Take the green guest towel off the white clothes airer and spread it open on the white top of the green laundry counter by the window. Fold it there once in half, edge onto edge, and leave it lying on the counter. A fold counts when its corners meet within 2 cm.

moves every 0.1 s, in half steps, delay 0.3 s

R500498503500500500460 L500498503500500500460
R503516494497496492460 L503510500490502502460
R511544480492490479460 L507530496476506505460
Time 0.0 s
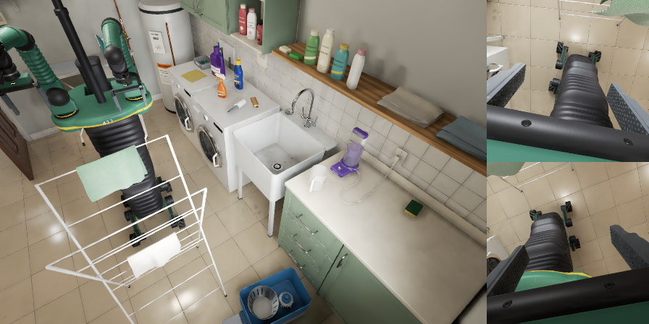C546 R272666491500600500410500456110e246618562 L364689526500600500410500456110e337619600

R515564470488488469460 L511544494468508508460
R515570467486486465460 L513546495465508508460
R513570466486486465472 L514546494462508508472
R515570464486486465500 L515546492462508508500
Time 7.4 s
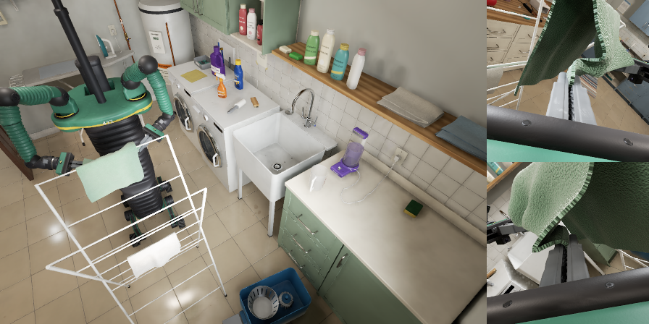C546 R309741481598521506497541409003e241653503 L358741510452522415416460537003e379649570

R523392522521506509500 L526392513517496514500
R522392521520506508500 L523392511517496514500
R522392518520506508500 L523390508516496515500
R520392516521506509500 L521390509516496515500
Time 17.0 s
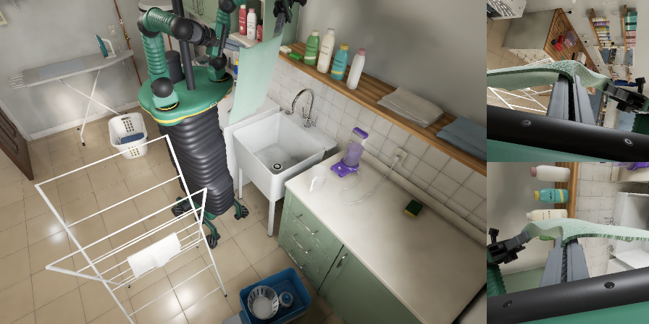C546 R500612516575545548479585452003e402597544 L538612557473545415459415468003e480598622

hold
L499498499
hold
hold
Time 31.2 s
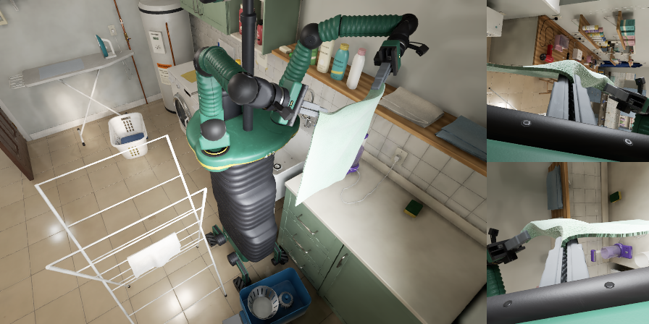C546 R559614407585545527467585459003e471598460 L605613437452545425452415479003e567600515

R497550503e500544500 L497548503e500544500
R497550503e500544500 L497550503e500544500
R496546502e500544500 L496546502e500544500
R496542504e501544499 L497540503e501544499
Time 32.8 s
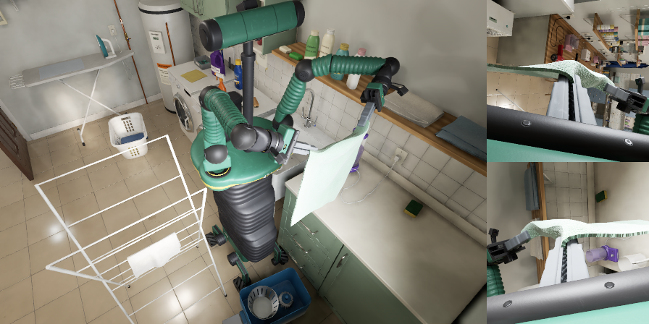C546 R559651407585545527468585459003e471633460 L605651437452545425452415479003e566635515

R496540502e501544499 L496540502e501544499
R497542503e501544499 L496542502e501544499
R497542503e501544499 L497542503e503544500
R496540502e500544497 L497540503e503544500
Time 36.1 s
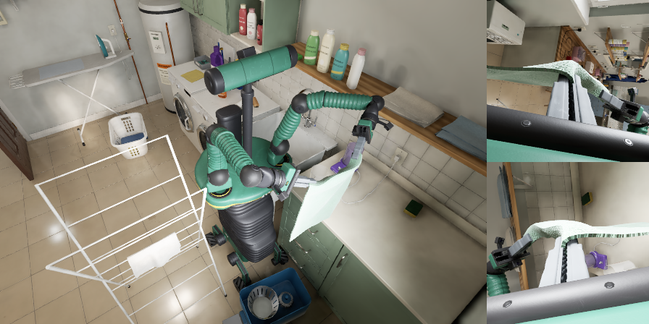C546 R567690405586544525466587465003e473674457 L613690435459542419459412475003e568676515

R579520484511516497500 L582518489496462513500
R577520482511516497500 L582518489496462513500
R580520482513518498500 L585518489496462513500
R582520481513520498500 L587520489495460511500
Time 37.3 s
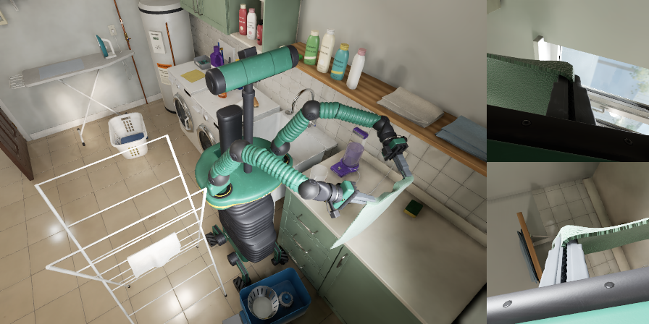C546 R623705396595532504468595498003e497684443 L668705424518525405503403475004e579680508

R589520482497528483500 L596518492487468493500
R587520481498526484500 L593520492487468493500
R579520481498524484500 L585520492487472493500
R567518481497522486500 L572518494489476495500
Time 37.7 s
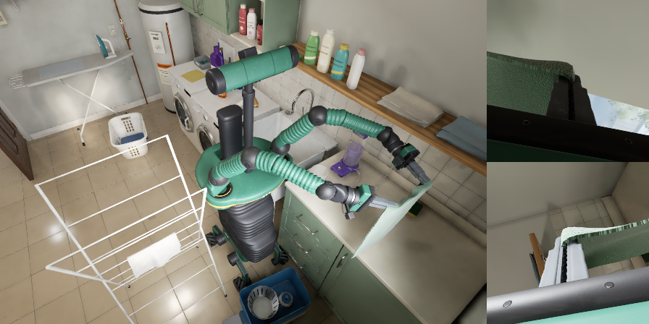C546 R644711393597522488478598502003e508691441 L688710421537516409505401484003e586685504

R550514482497518489500 L556516496491480495500
R538512483498514490500 L547512497494484495500
R532512486498512490500e539566488 L538512498494488495500
R528512485497510492500e535572481 L534512496496490496500e526532478
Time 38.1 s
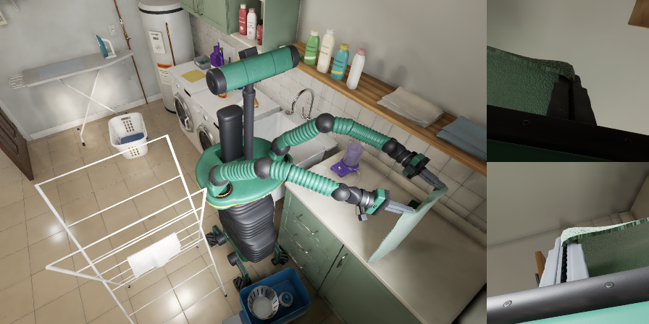C546 R661716391596513475487599503003e521703439 L705716418552508415505400493003e595692499

R512508484497508494500e522554485 L523508499e516524483
R500504486
L500492506499496499500
hold
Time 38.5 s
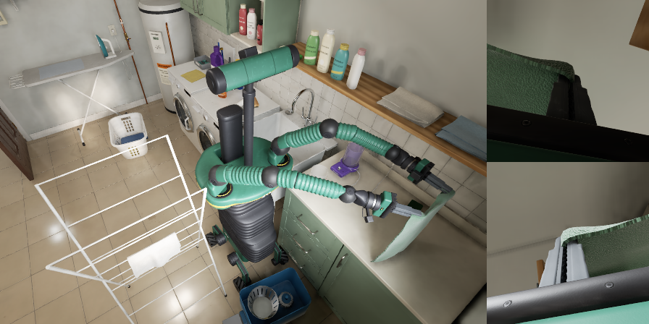C546 R669719389595508469493600503003e529715436 L712720416557504418503400496003e600697496

R487494496500504500500
hold
L502494504
hold
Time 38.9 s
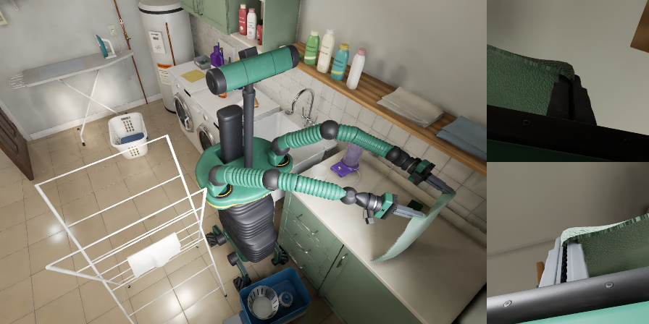C546 R669720388595507468493600502003e530719435 L713720416557504418503400497003e600699495

hold
hold
hold
hold
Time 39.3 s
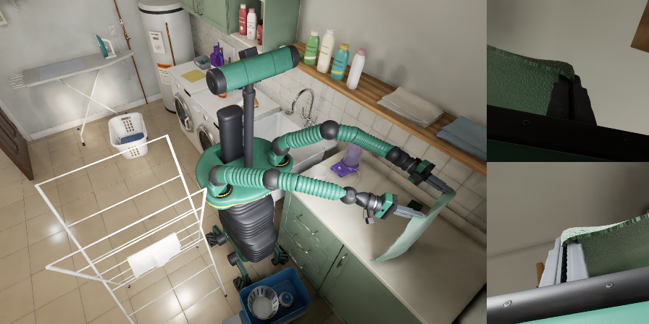C546 R669720388594507468493600503003e530719436 L713720416557504418503400497003e600699495

hold
hold
hold
hold
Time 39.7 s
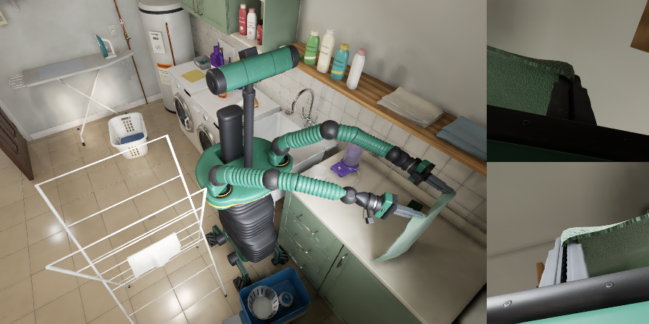C546 R669720388594507468493600503003e530719436 L713720416557504418503400497003e600699495

hold
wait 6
R490492496499502499500e498508490 L497482506496498496500
R489478497497502494500e494510478 L495472506493498493500
R484474499497502492500e486506471 L490470507493498493500
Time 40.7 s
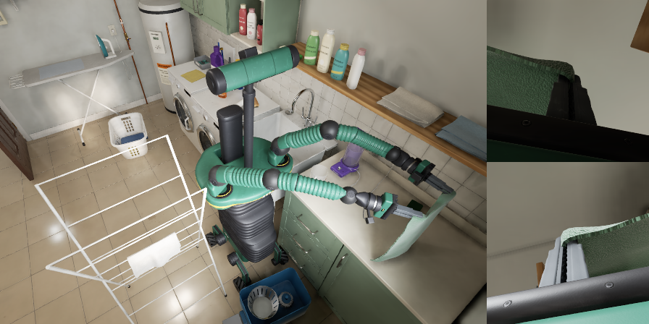C546 R669720388594507468493600503003e530719436 L713720416557504418503400497003e600699495

R479478508498500493500e478496468 L483478515
R465500531501496501500 L471502539506502503500
R452524554503492511500 L461528562514506508500
R444552568503488520500 L454552575519508512500
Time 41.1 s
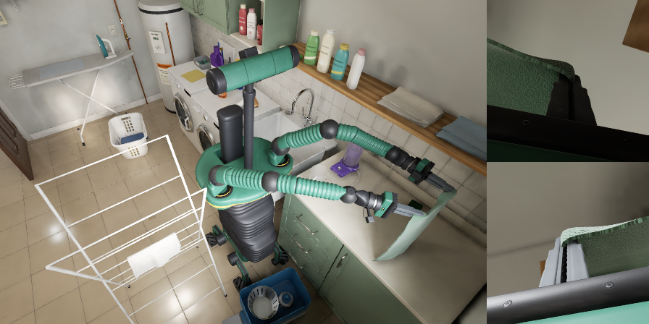C546 R669717389595505468496600501003e528719432 L712717417557500418500400501003e599698495

R443572570503488523500 L454568578523510514500
R444586565505488524500 L457580575527514515500
R447592562505486524500 L458586570530516515500
R449588559503484523500 L461584568529520511500
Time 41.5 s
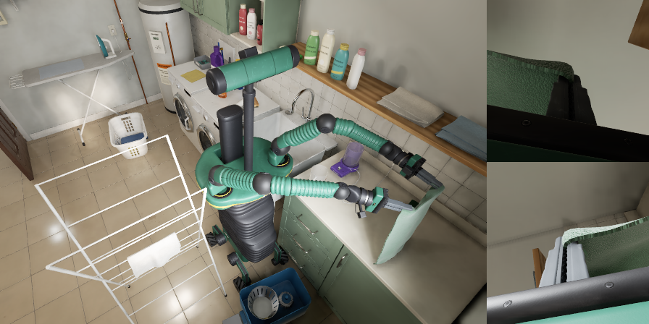C546 R662722399596510474490599503003e518712425 L705723427554508417504400493003e595692500

R451584558501484520500 L461578565527524509500
R453578555500482517500 L461576562527528506500
R455578554500482517500 L461574562527530506500
R455576554500482517500 L461574559527530506500
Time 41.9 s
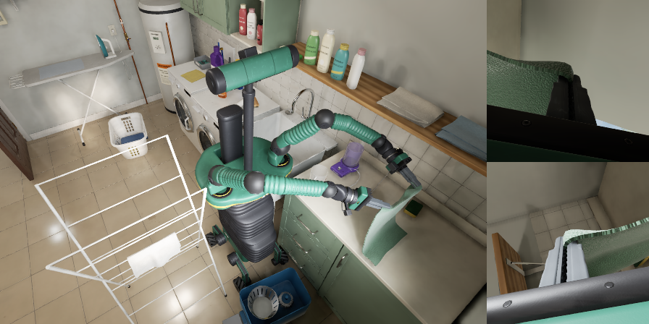C546 R653740413595525484475597504003e510707421 L697740441543528414511404474003e595690505

R456576555499482516500 L461574559527530506500
R456576555499482516500 L461572559527530503500e533534501
R456576555500482517500 L461570559527530503500e532534498
R455574554500482517500 L458570559526530505500
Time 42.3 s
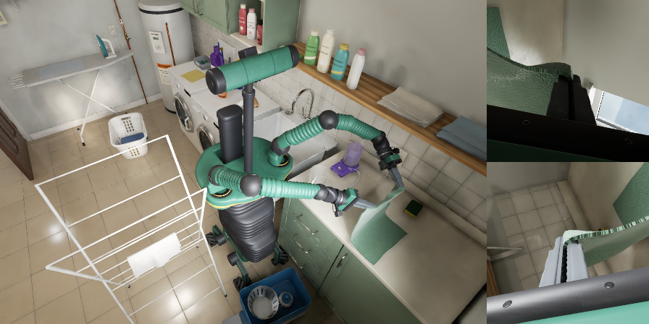C546 R645756424593536496464593500003e506707418 L690756453524546414508411455003e601694507

R456572555499480516500 L459570561526532505500
R456572558499480516500 L459570561526532502500
R458570556499482516500 L461568562524532501500
R458564554499482513500 L461564559523534499500
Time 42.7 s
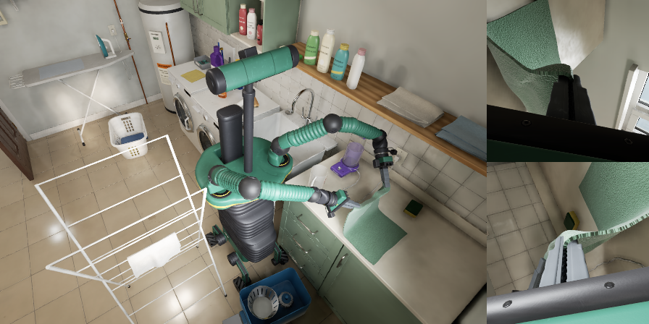C546 R637772436589545508455589495003e505709416 L682772465505561421499421439003e607700508

R458558554497482511500 L462558558520536497500
R459556552496482510500 L461554556518538492500
R459554552497484509500 L462554558517536491500
R460554553497484509500 L463554556517536494500
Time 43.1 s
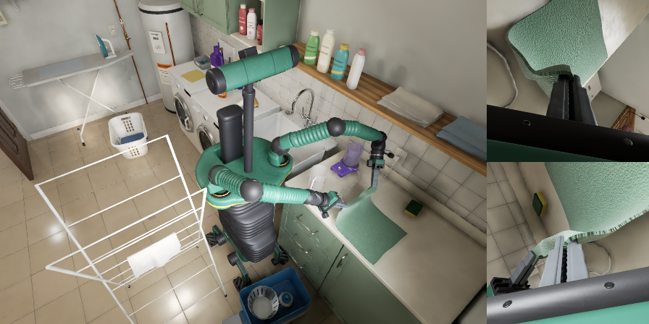C546 R629786447582554519448584488003e507712415 L675787477488573432485431429003e612706509

R460554553497482509500 L463552556517536494500e514526488
R462554552497482509500 L465552555515536492500
R460552551497484509500 L466550553515536492500
R462546546495484509500 L467546552513536493500
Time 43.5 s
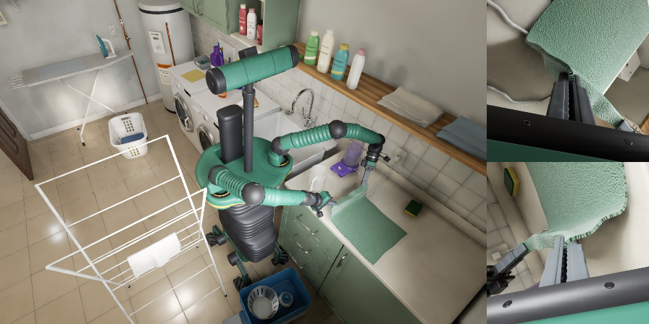C546 R622799458576559527445581480003e509716413 L668799489476580446464441428003e615710509

R463542545495484509500 L469540550513534493500
R467536543495482509500 L470534546510534493500
R469534542495482509500 L471530542507534493500
R469532539495482509500 L471530542505536494500
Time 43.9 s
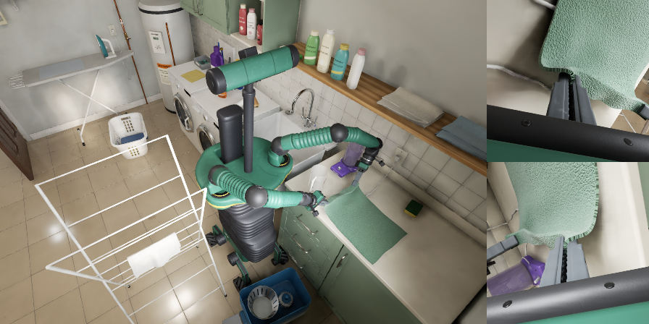C546 R615810469569564535443577471003e512720414 L662810500467586461443449435003e617714507

R471530536495484509500 L474530542507532493500
R481518523 L485518527505520494500
R490504510497496503500 L493502510
L496496502501502501500
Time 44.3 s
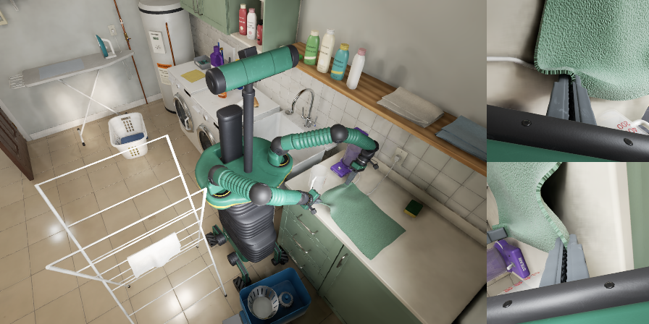C546 R608818478560568541443573462003e517720417 L656818509464589473427455449003e617715506

hold
hold
hold
R497496500500500500525 L497496500501500499525
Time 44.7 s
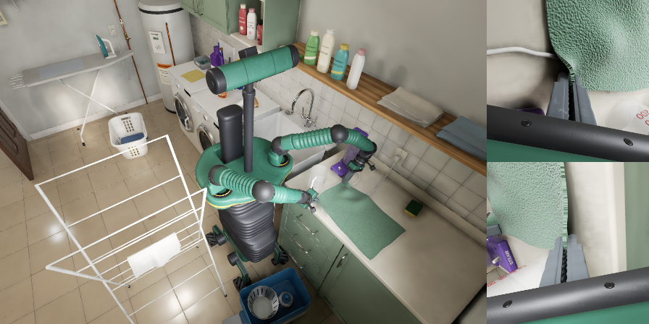C546 R606821481557571542443570458003e519719420 L654820512463591479421457455003e617715506

hold
hold
R493502496500500500500
hold
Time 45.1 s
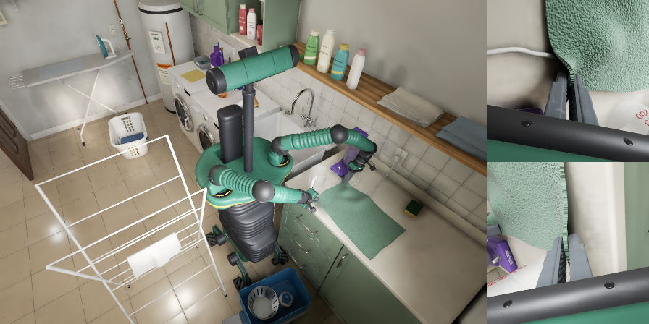C546 R607820481557571542443571458014e519719420 L654820512463591479422458455014e617715506

hold
hold
hold
R490506496
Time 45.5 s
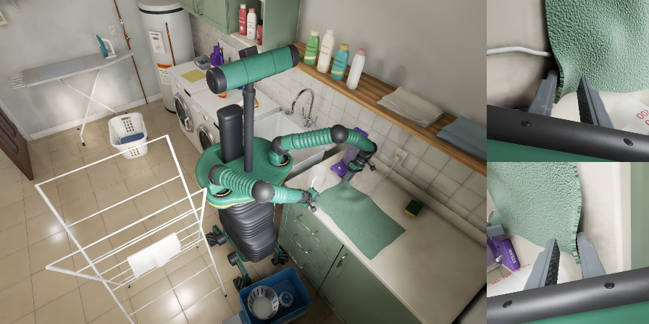C546 R607819481557570543444572458025e518720419 L654820513463591479421458455028e617715506

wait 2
Re509490517
hold
L497494500
R480490484496498504500 L507476501500498500500
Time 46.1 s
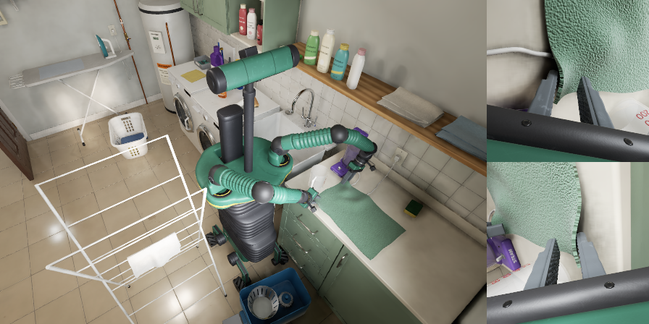C546 R607819481558570543444572458025e518720419 L654820512463591479421458455028e617715505

R467468468492494503500 L518450504501492499500
R468452461483490500500 L523440499503484497500e492486500
R476452464476482499500 L521444492505474494500
R489464468470478499500e490444543 L517460485507470496500
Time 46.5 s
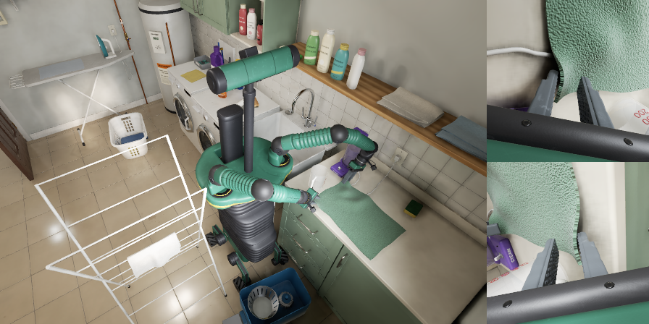C546 R605818479556571542444571457028e518718420 L656818513463591479422458454028e617714506

R501474470470478499500e500458544 L516472480508468497500
R506478473470478499500 L515480478508468497500
R509478473469478498500 L514482477507468496500
R508480474469476498500 L509482479507466496500
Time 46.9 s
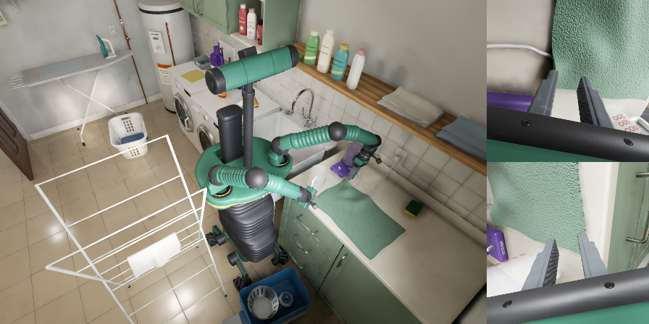C546 R601810472552577536451562439028e512705425 L660808511470593477431463438028e614710505

R506480476469476498500 L508482477507466496500
R506480473469478498500 L509480479507468496500
R506478473469480498500 L511482477507468496500
R508478474470478499500 L511482477508468494500
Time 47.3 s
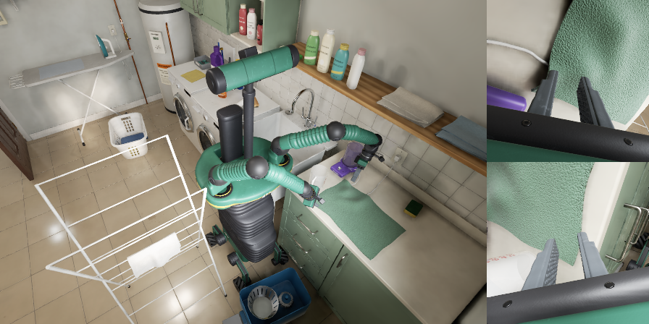C546 R603806466547584527464547420028e513698434 L663805506478595476447468421028e610706502

R508478474470478499500 L509482479510468495500
R508478471469478498500 L509482479508468497500
R506478473469478498500 L509482479507466496500
R508478474469478498500e503498514 L511482480507466496500e482500472
